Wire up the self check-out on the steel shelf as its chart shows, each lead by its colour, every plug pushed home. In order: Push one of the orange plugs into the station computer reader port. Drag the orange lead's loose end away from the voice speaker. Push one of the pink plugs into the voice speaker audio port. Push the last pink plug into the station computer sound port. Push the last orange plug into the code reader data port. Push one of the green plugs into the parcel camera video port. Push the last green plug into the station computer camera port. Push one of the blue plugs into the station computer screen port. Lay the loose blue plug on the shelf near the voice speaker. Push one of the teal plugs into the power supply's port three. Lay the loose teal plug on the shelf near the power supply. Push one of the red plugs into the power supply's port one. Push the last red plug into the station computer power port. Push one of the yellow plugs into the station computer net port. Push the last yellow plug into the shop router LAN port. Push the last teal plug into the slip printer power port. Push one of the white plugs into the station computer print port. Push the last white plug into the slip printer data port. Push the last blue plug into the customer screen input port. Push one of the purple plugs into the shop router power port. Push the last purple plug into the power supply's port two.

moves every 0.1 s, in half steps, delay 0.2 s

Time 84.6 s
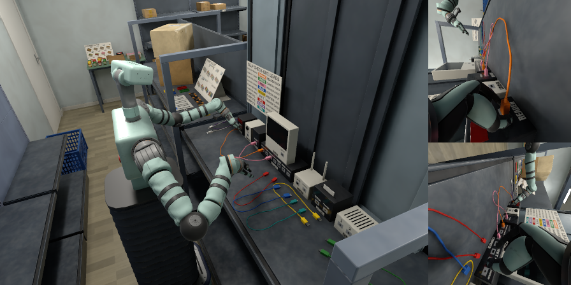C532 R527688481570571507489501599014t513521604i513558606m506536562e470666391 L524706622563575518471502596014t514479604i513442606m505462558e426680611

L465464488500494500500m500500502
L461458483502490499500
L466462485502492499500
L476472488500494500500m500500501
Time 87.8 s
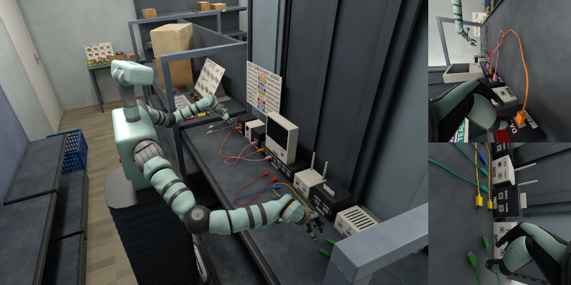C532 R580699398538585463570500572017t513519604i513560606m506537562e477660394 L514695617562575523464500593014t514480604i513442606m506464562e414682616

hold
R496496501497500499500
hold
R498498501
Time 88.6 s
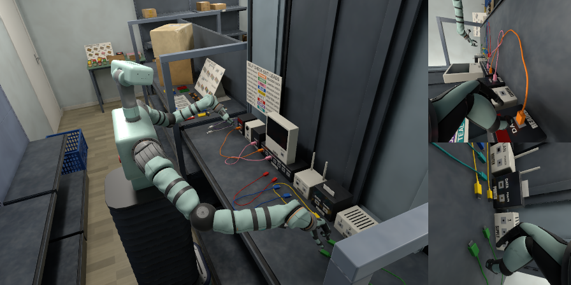C532 R582702396537584461572501569017t513519604i513560606m506537562e479661396 L514695617562575523464500593014t514480604i513442606m506464562e414682616

R504544500
R500536500499498498500
R497524499
R497512499
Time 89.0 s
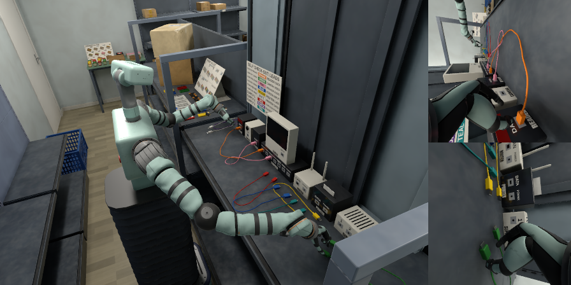C532 R584712395538585462570501572017t513519604i513560606m506537562e481666401 L514695617562575523464500593014t514480604i513442606m506464562e414682616

R496502501
R497498503
hold
R498498501t500503500i500497500
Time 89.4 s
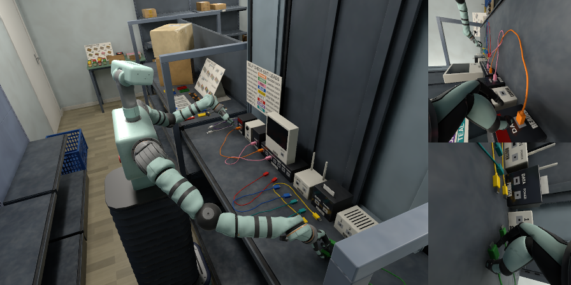C532 R584715395539584462569500572017t513519604i513560605m506537562e482667401 L514695617562575523464500593014t514480604i513442606m506464562e414682616

Rt500505500i500495500
Ri500494500
Rt500504500i500494500
Rt500504500i500493500
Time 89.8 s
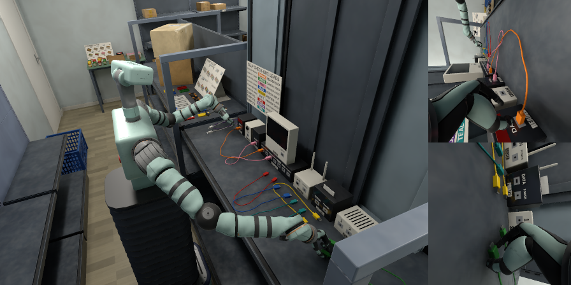C532 R584715395539584462569500572012t512522604i512557606m506537562e482667402 L514695617562575523464501593014t514480604i513442606m506464562e414682616

Ri501493500
Rt500504500i501492499
Rt500504500i501492499
Rt500502499i501494498
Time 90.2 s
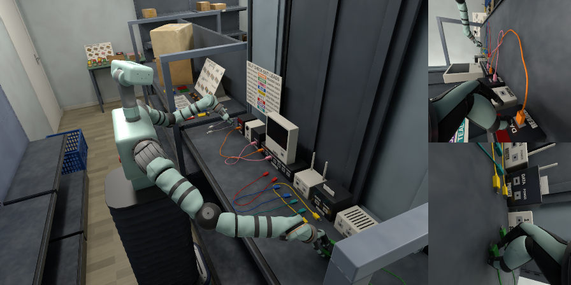C532 R584715396539584463569500572006t513525605i513551606m506537562e482667402 L514695617562575523464501593014t514480604i513442606m506464562e414682616

Rt501508497i502489496m500500498
Rt502515495i503484494m500500497
Rt502517494i503483493
Ri503484494m500500497
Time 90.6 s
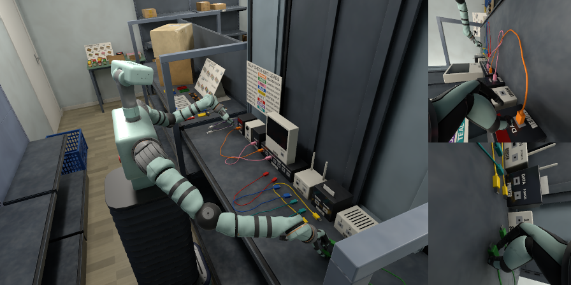C532 R584715395539584463569500572005t513526604i513549605m506537561e482667402 L514695617562575523464501593014t514480604i513442606m506464562e414682616

R497496499t502519493i503481492m500500497
R496490501t502520493i504479491
R496480501m500500497
R497462503t504520493i499479490
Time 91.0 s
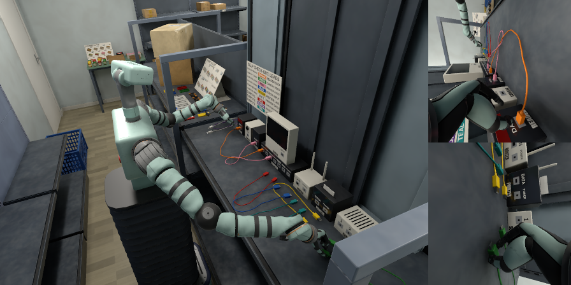C532 R584714395539584462569500572003t511527604i518549606m506537557e482667401 L514695617562575523464501593014t514480604i513442606m506464562e414682616

R495442504t506514495i501485494m500500497
R491424504t505509498i501491497
R484408504501498502500m500500498
R478398504t503511497i501489496m500501498
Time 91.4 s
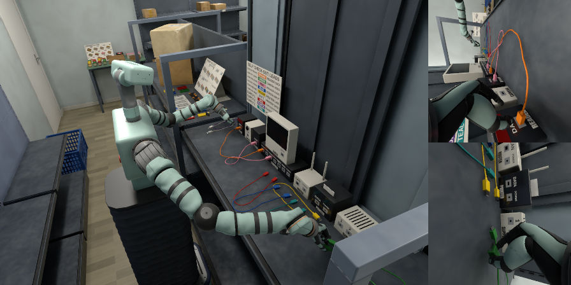C532 R584703396539584462569500572004t513526604i514549606m506537554e480662397 L514695617562575523464500593014t514480604i513442606m506464562e414682616

R472396504503496501500t502514496i502487496
R467396504503496501500t501516494i502485494
R465396505503496501500t501518494i503483493
R464398505501494502500t501519493i503481492
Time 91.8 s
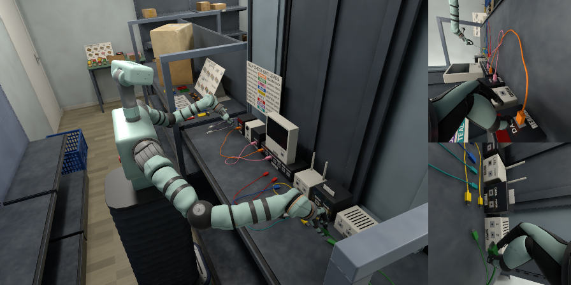C532 R578681397539585464568501574005t515526604i514549606m506538553e476651390 L514695617562575523464500593014t514480604i513442606m506464562e414682616

R463398503501494502500t501521492i503479490
R463398503503496501500t502521492
R465398503503496501500
R465398503503494501500
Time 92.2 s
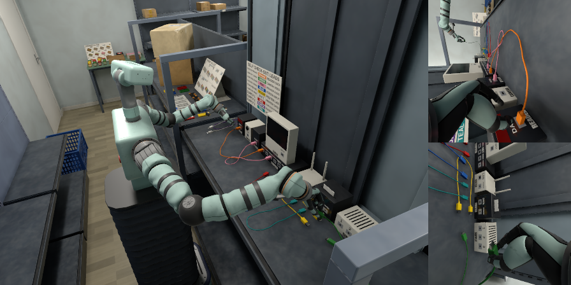C532 R570657398539585466565500576004t513526604i516549606m506538553e471639385 L514695617562575523464500593014t514480604i513442606m506464562e414682616

R464396505503494503500
R464396507501496504500
R464396507501496502500
R462396506501496502500
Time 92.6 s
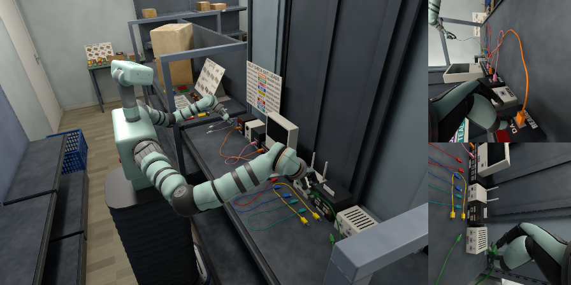C532 R564638399539586468562501578004t513526604i516549606m506538553e469628385 L514695617562575523464500593014t514480604i513442606m506464562e414682616

R462398506501496502500t504519493i501482492
R462398508503496501500t504521492i501480491
R464396514503498501500
R465400522501498504500
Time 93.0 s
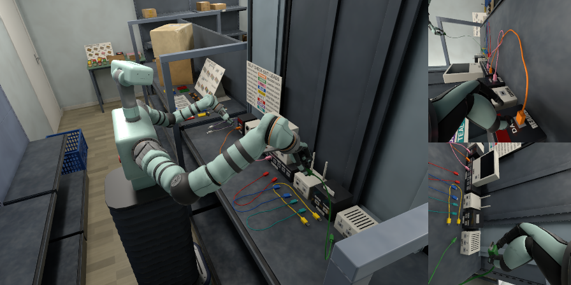C532 R556616400539587471560500580004t514526604i513549605m506538552e471619388 L514695617562575523464500593014t514480604i513442606m506464562e414682616

R467406532502500506500
R468414544505504507500
R467422560507508508500
R468434574508510510500t501518493i502483493
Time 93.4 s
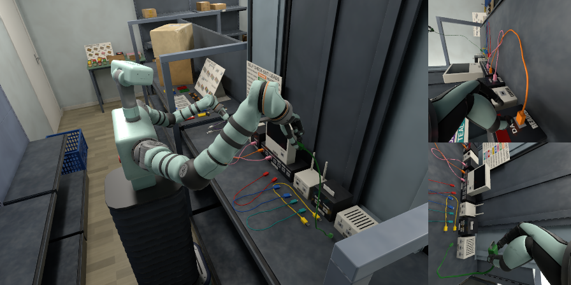C532 R550596406535590473560501580004t515526604i514549606m506538552e478611396 L514695617562575523464500593014t514480604i513442606m506464562e415682616

R471444586509512512500t501512496i501489496
R475458593511514511500t501514495i502487495
R479468598512516510500t501516494i503485494
R480476600512516510500t501518494i503482493
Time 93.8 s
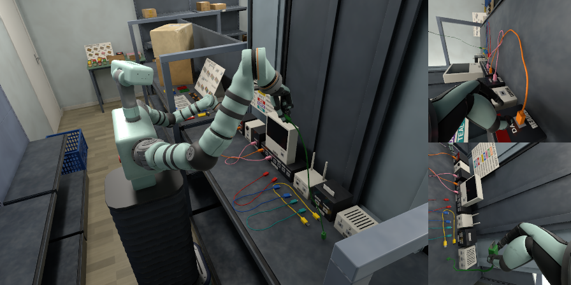C532 R544585425525594476567501574005t515526604i513549606m506538552e483603404 L514695617562575523464500593014t514480604i513442606m506464562e414682616

R478482598512516510500t501520492i504480491
R478486598512516510500t501521492i504479491
R478488600512516510500
R476490601512514508500
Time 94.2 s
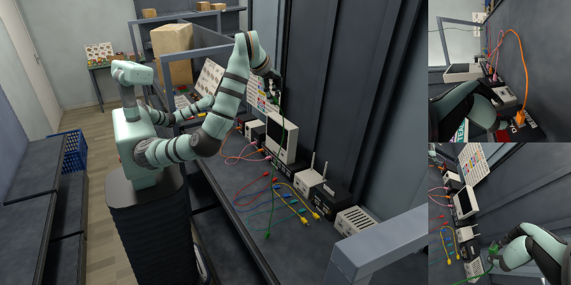C532 R539581447514597482576501565004t515527604i513549606m506538552e485597412 L514695617562575523464500593014t514480604i513442606m506464562e414682616

R476494599511514506500
R480496600511516506500
R482494599511516506500e517484556
R482494599510514505500
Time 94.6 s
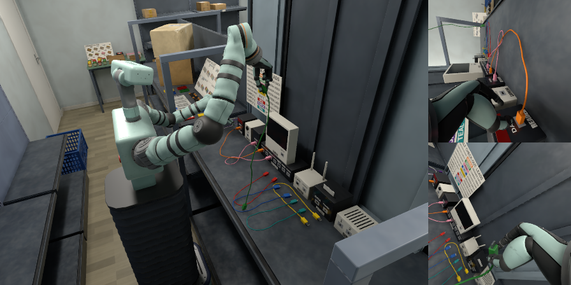C532 R535580470506599488583501555004t515527604i513549606m506538552e487591421 L514695617562575523464500593014t514480604i513442606m506464562e414682616

R479498598510514505500
R478500590510514505500
R480500583508512503500
R483500573507510502500
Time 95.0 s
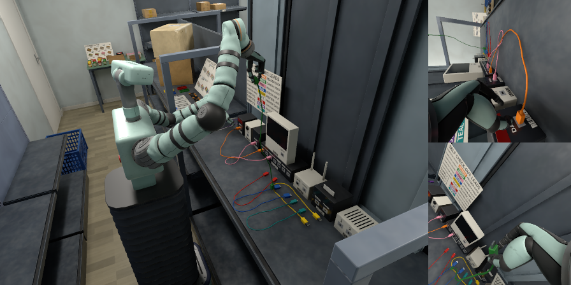C532 R531580491501600495589501546004t515527604i513549606m506538552e489587434 L514695617562575523464501593014t514480604i513442606m506464562e414682616

R484500566507510502500
R488498558507508502500t500521492
R488496552507508502500t499517493i503482492
R488498537505506502500t499515495i503484494
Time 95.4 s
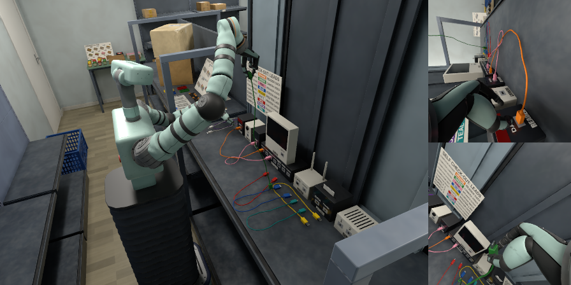C532 R528580507499600499592501539004t515527604i513549606m506538552e489584444 L514695617562575523464501593014t514480604i513442606m506464562e414682616

R491498523504504500500t499509497i502490496
R495498508i500490497
hold
hold
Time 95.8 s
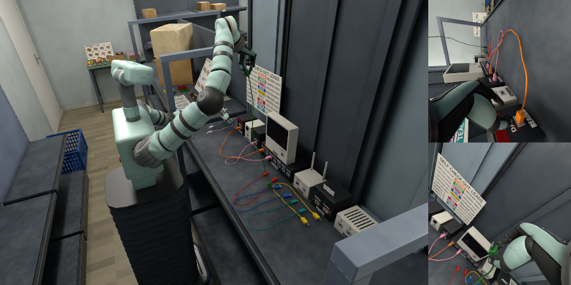C532 R527581514498600502593501536005t512526604i514550606m506538552e489583449 L514695618562575523464501593014t514480604i513442606m506464562e414682616

R499496496
hold
hold
hold
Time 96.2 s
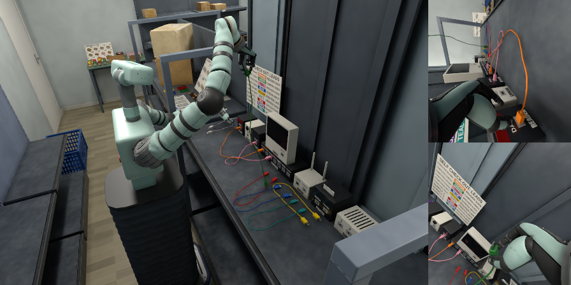C532 R527580514498600502593501536005t512526604i513550606m506538552e489583449 L514695617562575523464501593014t514480604i513442606m506464562e414682616

hold
hold
hold
hold
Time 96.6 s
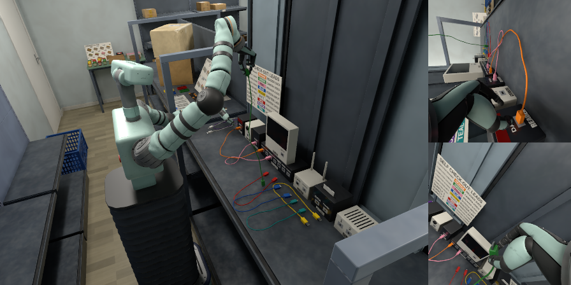C532 R527580514498600502593501536005t512526604i513550606m506538552e489583449 L514695617562575523464501593014t514480604i513442606m506464562e414682616

hold
hold
hold
hold
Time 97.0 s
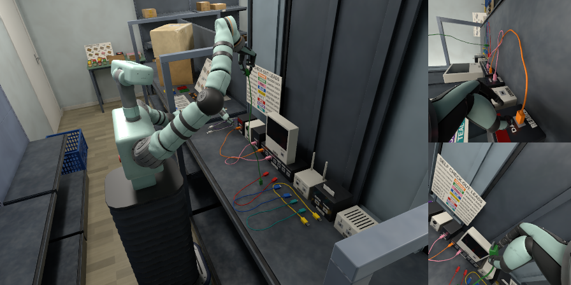C532 R527580514498600502593501536005t512526604i513550606m506538552e489583449 L514695617562575523464501593014t514480604i513442606m506464562e414682616

hold
Rt502509498i502489496
hold
hold
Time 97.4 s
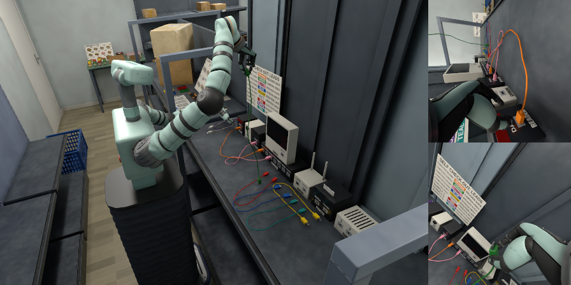C532 R527580514498600502593501536005t512526604i513550606m506538552e489583449 L514695617562575523464501593014t514480604i513442606m506464562e414682616

hold
hold
hold
hold
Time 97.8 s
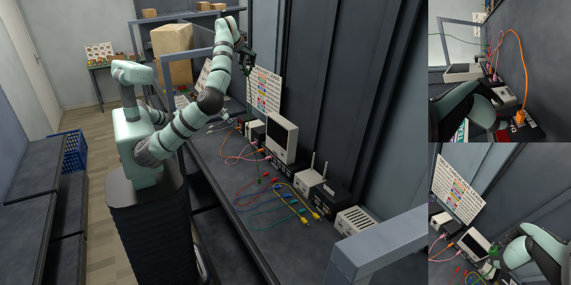C532 R527580514498600502593501536005t513525604i513549606m506538552e489583449 L514695617562575523464501593014t514480604i513442606m506464562e414682616

Rt501511497i501491497
hold
hold
hold
